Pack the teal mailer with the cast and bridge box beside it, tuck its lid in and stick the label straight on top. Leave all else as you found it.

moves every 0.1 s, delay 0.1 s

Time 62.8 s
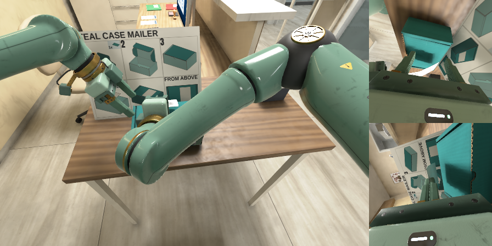C548 R486577336504534594505594466000e546532311 L461583342546588510485497599074e391537279 E492548

R502513505
R501513500 L504500500
R500516495 L519506503
R501518493 L536512507
R502518491 L544515510e531503521
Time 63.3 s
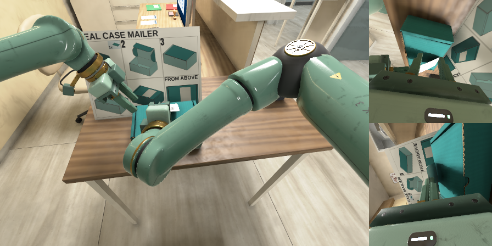C548 R487585337503534594506594466000e546538312 L464584343547588510485497599040e394538281 E492548

R502516491 L543514510500500500500
R501512492 L533513507
R501507496 L522514504
R500503498 L511515503
L503515501
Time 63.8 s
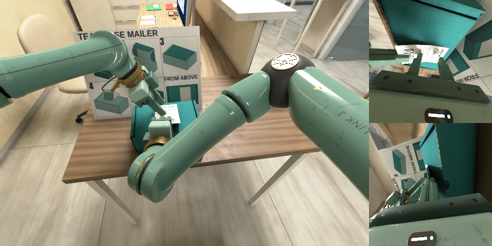C548 R487592334503534594505594466000e544543311 L483592347546588509485497599040e408541289 E492548

L500511500
L500510500
hold
hold
R499493499502499501514
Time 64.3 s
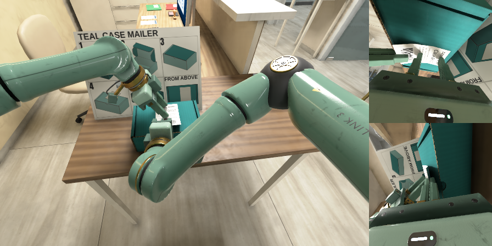C548 R488594334503535594506593465000e544543311 L484594347547588509485498599040e409542289 E492548

R499491497502499501510
R502491485e488481497
R500503502500500500500e500502500 L500500499499500500500
L500499499
hold
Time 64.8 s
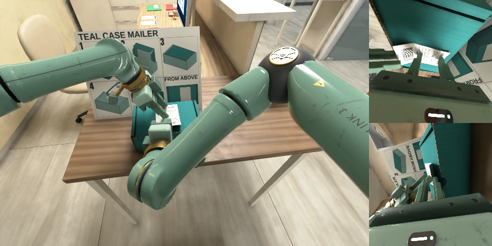C548 R487592332502534594506594466014e544542312 L484595347547588509485498599040e409543290 E492548

R501499500500500500506 L500500499
hold
R500499499
R499498498501501500500
R500495491e491492498
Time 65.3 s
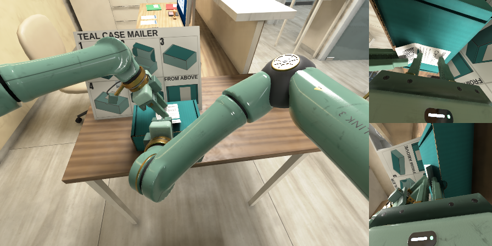C548 R488593334503535594506594465010e544543311 L484595347547588508485499599040e409542289 E492548

R503494480501500500500e482475496 L500501499
R510491478e480461493
R521487488e497463496
R530484498500499500500 L500498500501500500500
R534484503 L501491501
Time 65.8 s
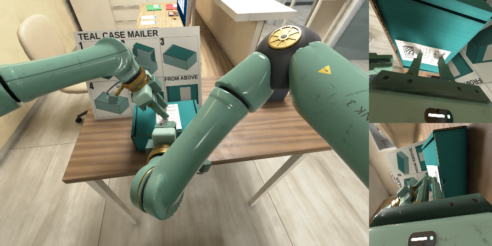C548 R490589327502533594506594467010e539530310 L484595347547588508485498599040e409543289 E492548

R534482505500499500500 L502487494501500500500
R534481504500499500500 L503490478
R528485502500499500500 L503498472
R514492501 L502506480
L501511490500500500500
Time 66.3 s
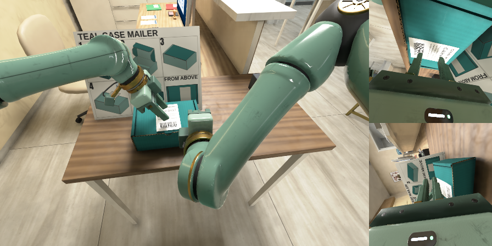C548 R509580328499534594506594467010e559521311 L485591340547588510485497599040e404540287 E492548

R500500501 L500511496
L500507498
hold
hold
L501502500
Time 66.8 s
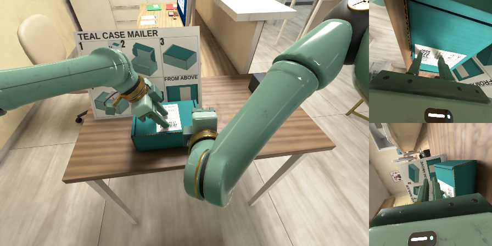C548 R510579329500533594507594467010e560521311 L485595337547588510485496599040e403542287 E492548

hold
hold
L501503500
L501504500
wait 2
R500500500500500500540 L498486499
R500500500500500500540 L493469497
R500499499500500500540 L479462493
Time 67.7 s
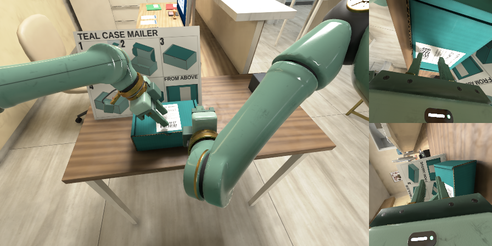C548 R510580328500533594507594467028e560521311 L485593337547588510485497599040e403541286 E492548

R500499499500500500520 L467467487e474478482
L460470486e470481477
L461472486
L476483491
R500499499 L492494496
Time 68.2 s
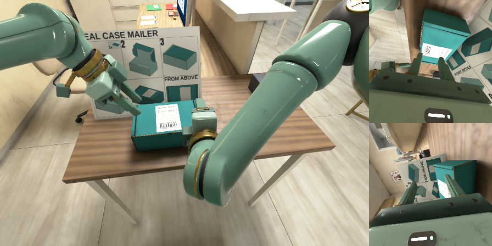C548 R510580329500533594507594467070e560521311 L469576332547588511485496599040e390531277 E492548

L500499499
hold
hold
hold
hold
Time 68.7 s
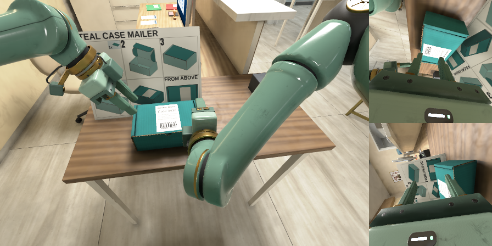C548 R510580329500533594507594467070e560521311 L467574331547588510485497599040e388531275 E492548

hold
hold
hold
hold
hold
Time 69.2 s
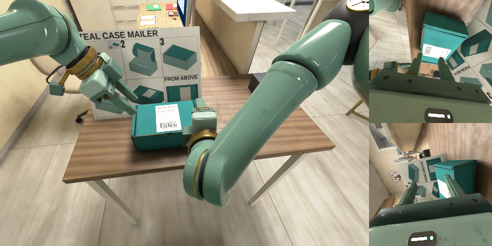C548 R510580329500533594507594467070e560521311 L467574331547588510485497599040e388531275 E492548

done
